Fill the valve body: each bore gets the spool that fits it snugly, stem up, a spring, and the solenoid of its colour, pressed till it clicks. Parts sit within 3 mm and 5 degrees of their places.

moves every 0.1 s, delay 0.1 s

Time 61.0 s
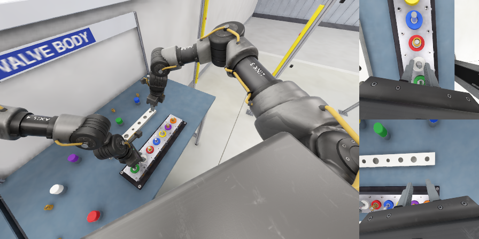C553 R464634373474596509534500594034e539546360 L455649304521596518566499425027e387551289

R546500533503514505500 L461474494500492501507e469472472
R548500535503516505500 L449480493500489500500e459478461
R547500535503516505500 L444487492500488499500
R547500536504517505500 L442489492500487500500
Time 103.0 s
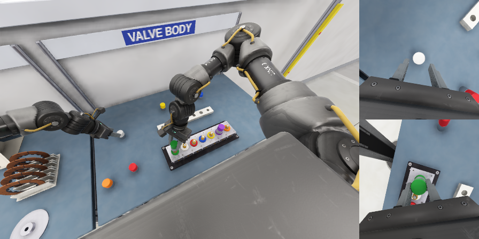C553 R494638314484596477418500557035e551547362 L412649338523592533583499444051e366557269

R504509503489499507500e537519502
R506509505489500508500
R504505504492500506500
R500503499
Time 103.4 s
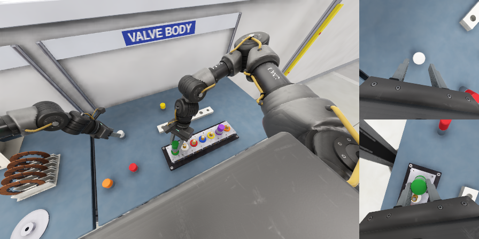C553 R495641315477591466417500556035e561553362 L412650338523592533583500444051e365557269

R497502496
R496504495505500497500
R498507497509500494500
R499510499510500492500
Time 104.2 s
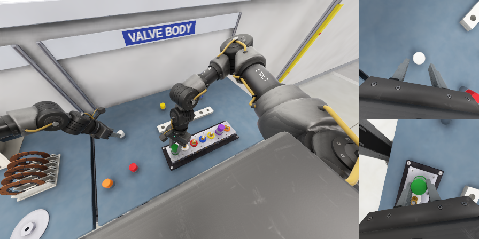C553 R495647314485596477417500556035e550554362 L412650338523592533583499444051e366557269

R500505500
R500502500
R500498500
hold
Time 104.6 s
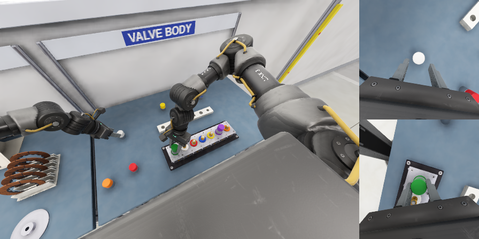C553 R494647314485596477417500556035e550555363 L412650338523592533583500444051e366557269

hold
hold
R500497500
hold
R500499500
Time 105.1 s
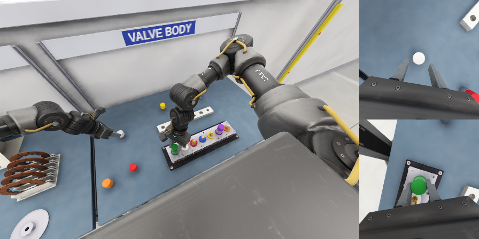C553 R494647314485596477417500556035e550555362 L412650338523592533583499444051e365557269

hold
hold
hold
hold
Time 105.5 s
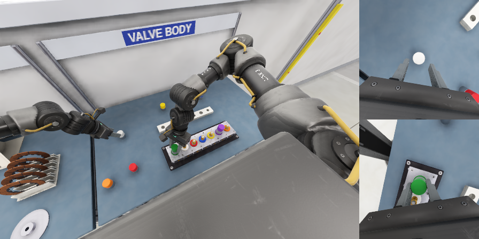C553 R494647314485596477417500556035e550555362 L412650338523592533583500444051e365557269

hold
hold
hold
R500500500500500500516
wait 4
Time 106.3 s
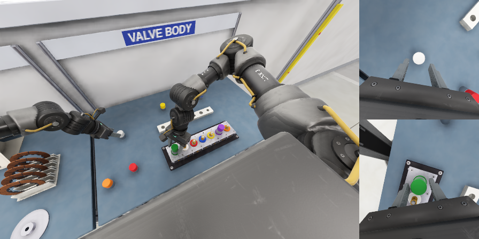C553 R494647314485596477417500556051e550555362 L412650338523592533583500444051e366557269

hold
R500496499
R500482499
R497469498500501500500
R483468493499503501500
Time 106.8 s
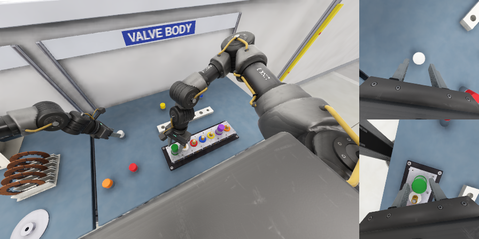C553 R494643314485596477417500556051e550553362 L412650338523592533583499444051e365557269

R468477485498506502500
R456489478496508502500
R450497476496509503500e457503493
R448502475496510503500
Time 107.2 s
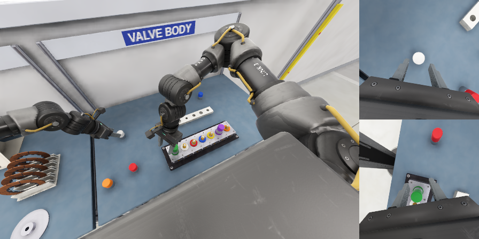C553 R481635307481595475422501563051e542547361 L412650338523592533583500444051e365557269

R449504476496511504500
R450505475496512505500
R450506476496512505500
R450508476496512505500
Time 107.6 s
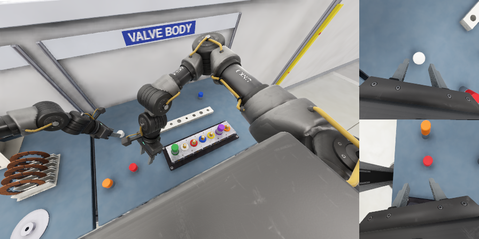C553 R458637296471592474434501575051e520553355 L412650338523592533583500444051e365557269

R449510476497512505500
R449511476497512505500e463518480
R451512477498511505500
R454513478498510505500
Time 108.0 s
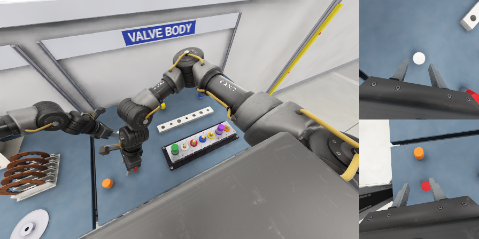C553 R441641288462589475446501584051e509559349 L412650338523592533583499444051e366557269

R458515480498509505500
R466516484499507504500
R477516490499505503500
R488512495
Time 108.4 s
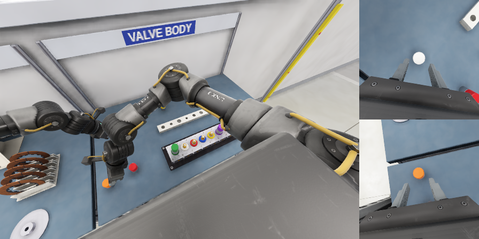C553 R425646280455587477455501589051e498567340 L412650338523592533583499444051e366557269

R497508499
hold
hold
hold
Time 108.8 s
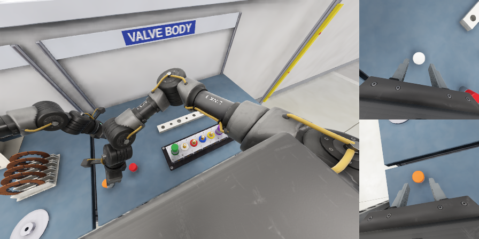C553 R423649279454586477456501590051e496571338 L412649338523592533583500444051e365557269

hold
hold
R500500500
hold
R501500500
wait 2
R499502499
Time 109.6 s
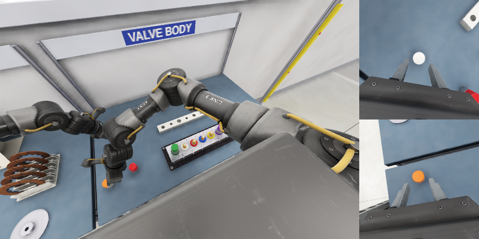C553 R424649279454586477456501590051e496571338 L412650338523592533583499444051e366557269

R495510497501500500500
R490518494
R487521492
R488520494
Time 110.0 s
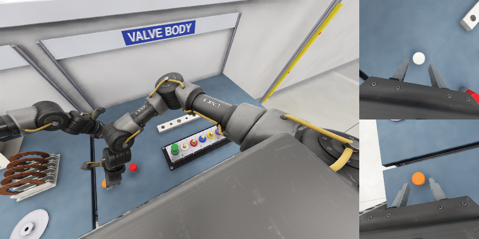C553 R421654278454586478456500590051e495573336 L412649338523592533583500444051e365557269

R492516495
R495510498
R498505499
R499502500
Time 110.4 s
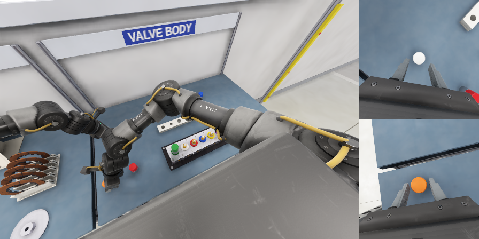C553 R418660276454586478456500590051e492578332 L412650338523592533583499444051e366557269

hold
R500499500500500500460
R500499500500500500460
R501500500500500500460
R501500500500500500460
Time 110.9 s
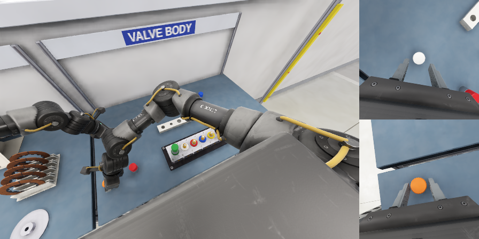C553 R418660276454586478456500590041e492579332 L412650338523592533583499444051e366557269

hold
R500500500
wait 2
R500488500
R501475502
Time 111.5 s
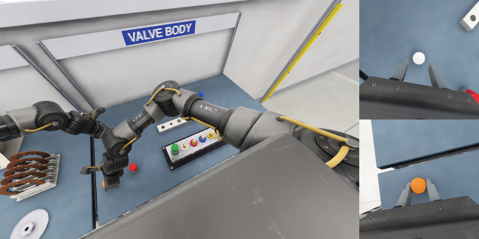C553 R418660276454586478456500590035e492579332 L412650338523592533583499444051e365557269

R508466513500501501500
R518466525500503500500
R527468535500504500500
R532471539500504500500
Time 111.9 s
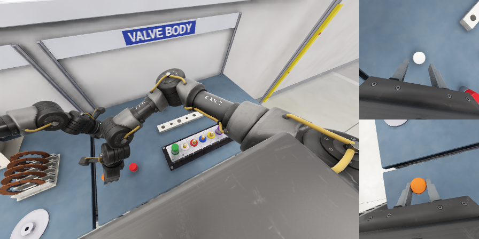C553 R422647283453586479459499591035e496571338 L412650338523592533583499444051e366557269

R535474539500503500500
R538476538500504500500e544476530
R541478536499504500500
R543479535499504500500
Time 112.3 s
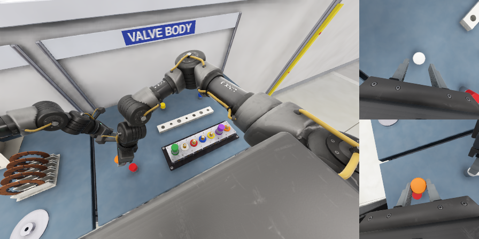C553 R436637298452586482464499593035e511561350 L412650338523592533583499444051e366557269

R544480533500504500500
R545481533500505499500
R547482531500505499500
R548483530500505500500e558482511
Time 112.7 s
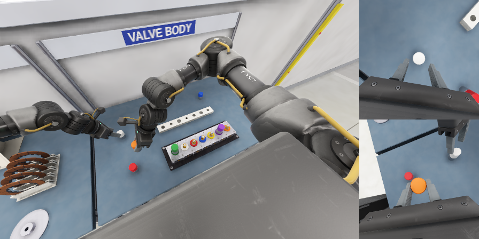C553 R453629311451586485470500595035e531554359 L412650338523592533583499444051e365557269

R549484528500505500500
R550485528500505500500
R551486526500505499500
R552487525500505500500
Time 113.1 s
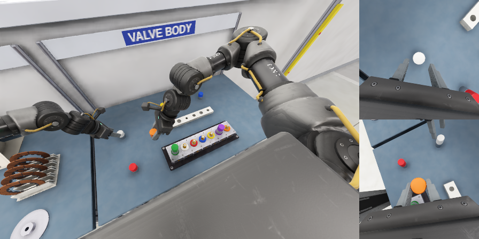C553 R473623323450586488476499597035e555548362 L412650338523592533583499444051e365557269

R553488524499505500500
R553490522500505500500e567493484
R554491521500505499500
R554492520500506499500
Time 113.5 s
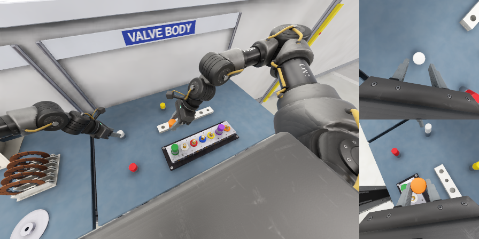C553 R494618333449586492483499599035e583546359 L412650338523592533583499444051e365557269

R554493519500506500500
R555494518500505500500
R556497516500505500500
R557498515500505500500
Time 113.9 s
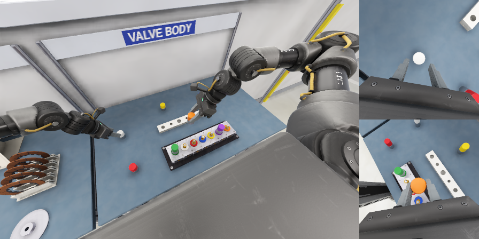C553 R516616340449586496491499600035e609547347 L412650338523592533583499444051e365557269

R557500514500505500500
R557502513500504499500
R556506512500504499500
R556510511500505499500
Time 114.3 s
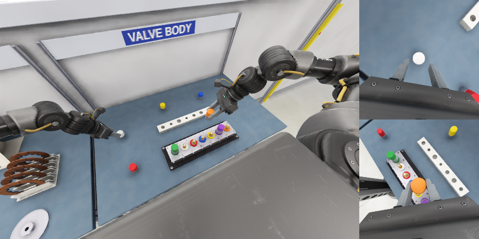C553 R538616346448586499497499600035e630551329 L412650338523592533583499444051e365557269

R555516510500505500500
R553521508500504500500
R547528505500504500500
R539534504500504499500
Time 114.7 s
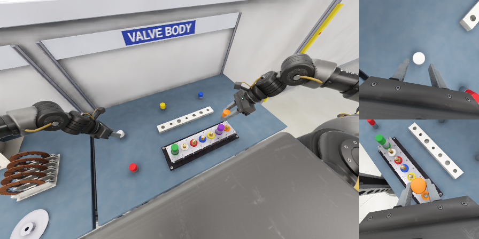C553 R560623350448586502503500600035e642556311 L412650338523592533583499444051e365557269

R525535502500503499500e505506488
R514532501500502499500e501505497
R505521501e499505500
R501510501e500500501
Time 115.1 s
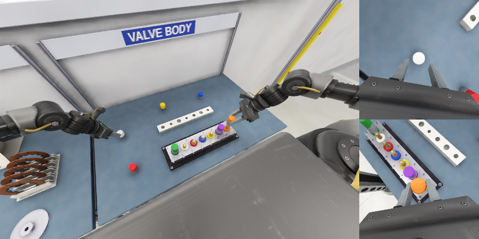C553 R569636351449586503507500600035e645558305 L412650338523592533583500444051e365557269

R499503500
hold
hold
hold
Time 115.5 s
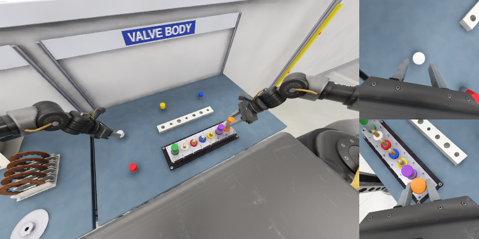C553 R569638351449586504507500600035e645558306 L412650338523592533583500444051e365557269

hold
R502504499500500508500 L501509504501501500500
R504508499501501515500 L503518507
R506509500501501515500 L505523508
R504505500501501510500 L506520508
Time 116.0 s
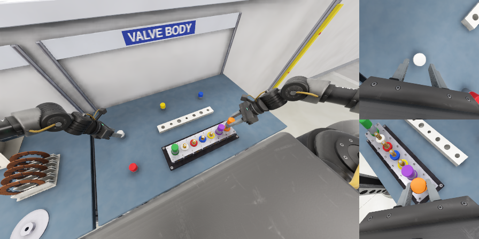C553 R570640351441581504507500600035e646559303 L412653340523591533582500443051e367560270

R500503500 L504516506
R496502500 L502511504500500500460
R495503500500500494500 L500505502500500500460
R496506500499500489500 L500502500500500500460
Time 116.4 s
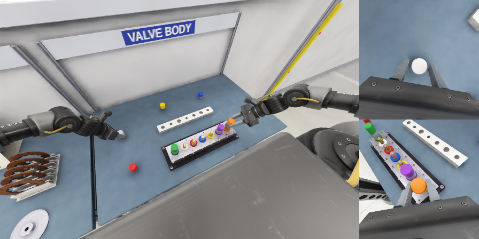C553 R570641351435575505508500600035e646559301 L414660342523591533582500443051e369565273

R498510500499499488500 L500500500501500500460
R499514500499500490500 L500500500500500500490
R499513500499500493500 L500500500500500500490
R500510499 L500500500500500500490
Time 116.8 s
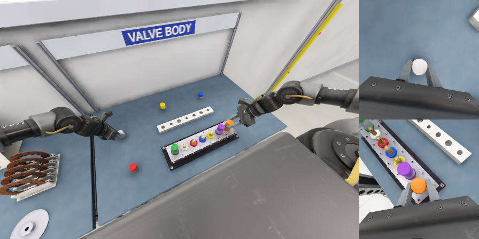C553 R569645351446584504508500600035e644558307 L414660342523591534582500443035e369565273

hold
R500506500500500500500
R500502500
R500499500
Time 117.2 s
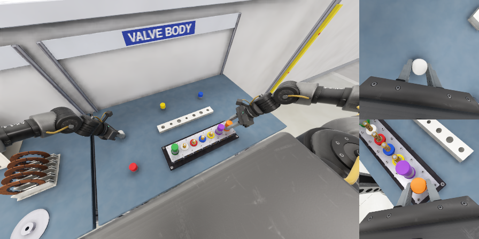C553 R569647352448586504508500600035e643558309 L414660343523591534582500443035e370565274

R500498500
hold
hold
R499498500500500500516
hold
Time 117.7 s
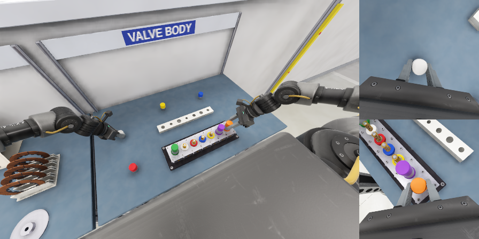C553 R569646351448586504508500600035e644558308 L414660342523591534582500443035e369565273

hold
hold
R500498499 L499498500
R501485500 L500488500
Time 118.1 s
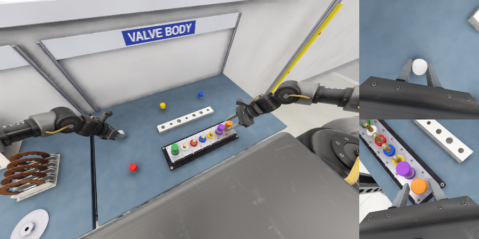C553 R569646351448586504508500600051e644558308 L414660342523591534582500443035e370565273

R500472503 L503475500
R495470516500503499500 L517468503500502500500
R488478530499506498500 L534469505500505500500
R483489545499508498500 L550475506500507500500
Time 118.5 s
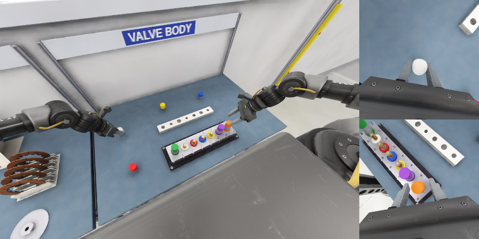C553 R568636355449586506510500599051e644558308 L418651343524591534581500442035e369560274

R482497553499509498500 L556481505500508500500e526485527
R482503555500510498500 L559485502500509500500e530489526
R482504554500511497500e470493542 L561484498500510500500e532489525
R482506552500512497500e468493540 L561486493500510500500
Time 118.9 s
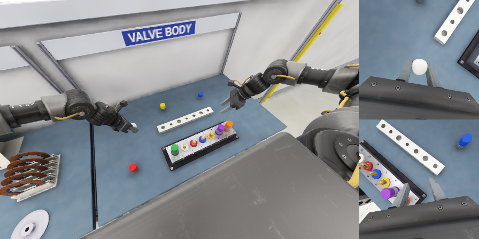C553 R560636375452587510523501597051e635556322 L440644344527591530574500433035e379555283

R481506552500512497500 L560487490500510500500
R482509553500512497500 L559490487500510500500
R481510554499512497500 L560489486500511499500
R482511553499512497500 L558491483500510500500
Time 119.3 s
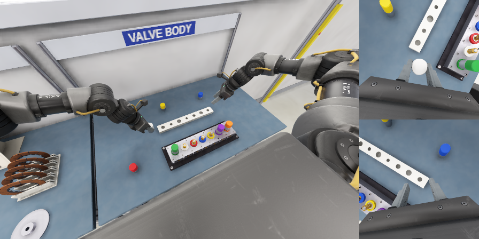C553 R553639396458589517538501592051e621554338 L464639341531591527564501423035e392552293

R482512552500511498500 L558492481500510500500
R484514549500510498500 L557493477500510500500
R485516545500509498500 L555494475500509499500
R487517537500508498500 L554496472500509499500e540495512
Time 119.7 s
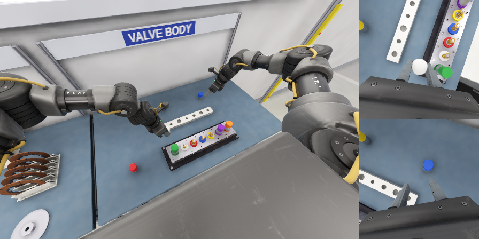C553 R546644416463591521551501586051e604557351 L487636333534591522553500415035e406551300

R491517527500506498500e466509514 L550499470500508500500e540497511
R496513515 L541503473500506500500
R500507506 L530505478500504500500
R501504500 L515507487500503500500
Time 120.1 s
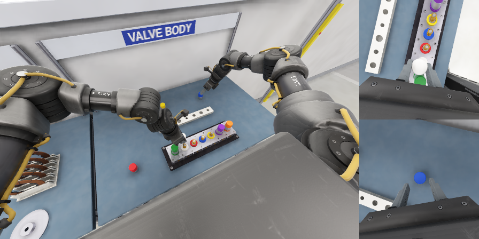C553 R542649426466591522557501582051e589560357 L506636323536591519545500411035e422550304

L505505495
L500503500
hold
hold
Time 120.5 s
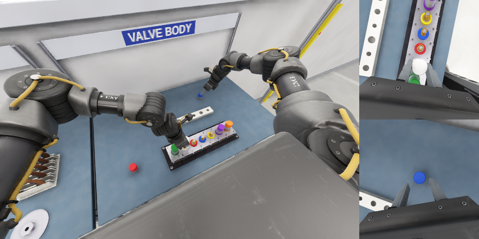C553 R542650426466591523557500582051e589561357 L508638321537591518543500410035e425552305

hold
hold
hold
R497509503 L496504499503499493500
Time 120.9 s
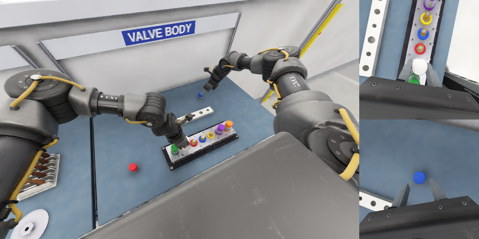C553 R542650426466591523557500582051e589561357 L508638321537591518543500410035e425553305

R495518506 L494508497505499487500
R492523507 L492509497505499487500
R491520506 L495506499503500491500
R493515504 L500503500502500496500
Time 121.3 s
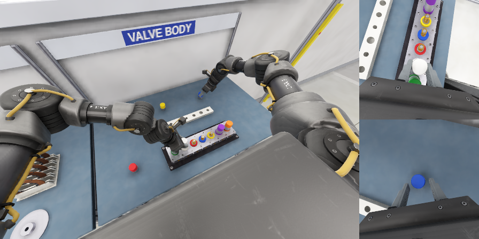C553 R540656428466591522557501582051e585564358 L507641320548584523544500410035e416560302

R498510503501500500460 L505502500500500500500
R500505501501500500460 L506505501498500506500
R500502500500500500460 L504508502496500510500
R500500500500500500460 L502511501495500511500
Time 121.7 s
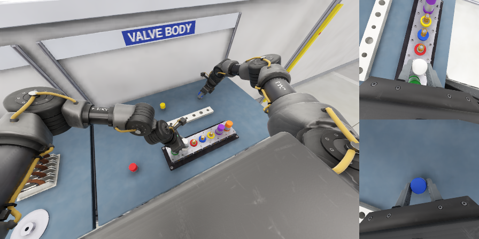C553 R539660429466591523556500583036e580568359 L508643320547586522544500410035e415562302

R500500500 L500512500495500510500
L500512500497500506500
L500509500
hold
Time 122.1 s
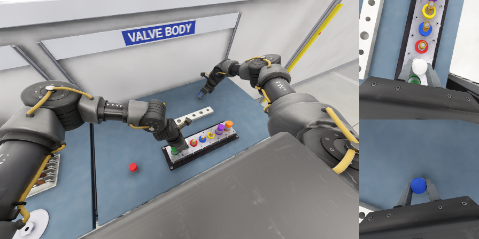C553 R539660429466591523556500583035e580568359 L508647321537591518544500410035e425560305

hold
L500502499
L500499499
L500498499
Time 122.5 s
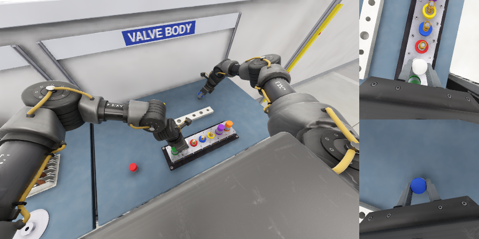C553 R539660429466591523556500583035e580568359 L508647321537591518544500410035e425560305

hold
hold
L500498499500500500516
hold
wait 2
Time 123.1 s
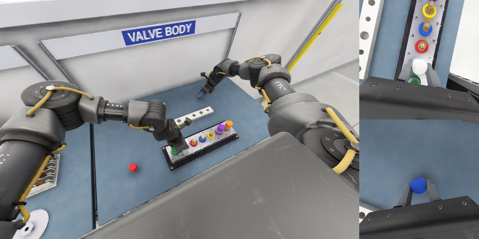C553 R539660429466591523556500583035e581568359 L508647321537591518544500410039e425560305

L499500500
hold
R500493500 L499492500
R500481500 L500477500
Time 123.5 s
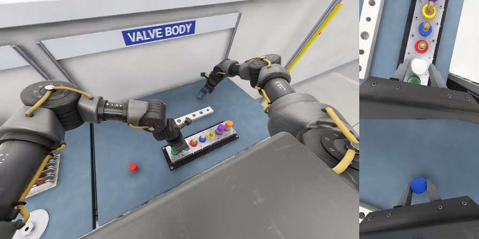C553 R539660429466591523556500583035e580568359 L508646321537591518544500410051e425559305

R499470491500496500500 L492469496
R498467473500490500500 L477473490501500499500
R496471457500485500500 L462483484501500497500
R494476447500481500500 L453492480502500496500e445496484
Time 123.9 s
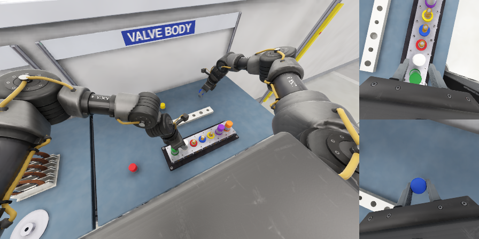C553 R538650423465591521549499587035e586561358 L502636318537591518544500410051e420552304

R493482445499479500500e532483487 L449499479502500495500
R494486446499479500500 L449503479502500495500
R495488448499479501500 L450505479502500495500
R496491448499479500500 L450507479502500495500
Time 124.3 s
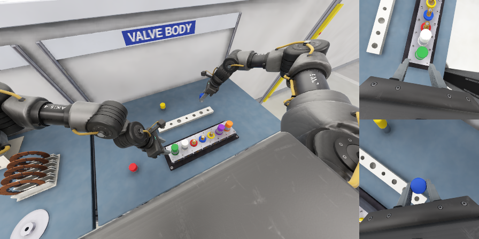C553 R537643402461591511524499597035e601554352 L483635310543588521544500410051e397553296

R496490450499479500500 L450508479502500495500
R495491451499479500500 L450509479502500496500
R495492451499479500500 L449511479502500496500e445517442
R496493451500479500500 L450511479502500495500e450514436
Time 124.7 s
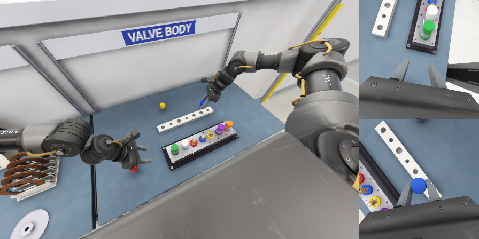C553 R535639383460591499496500600035e608551348 L463638302549584524544500410051e373560278

R496493451500479500500 L452513480502501495500
R496493450499479501500 L454515481502500496500
R496494449499479500500 L460516483501500497500
R496495447499479500500e502496498 L469517487501500497500
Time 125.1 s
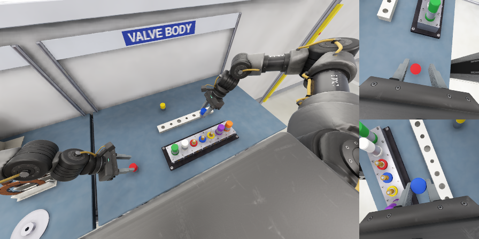C553 R534637363461591488468499595035e612550346 L444644294554580526544500410051e356566252

R496496445499479500500e499495500 L481515492
R496498443499480500500e497495502 L491511497
R496500449499482500500e494500504 L498505500
R497506458499486500500e493504505
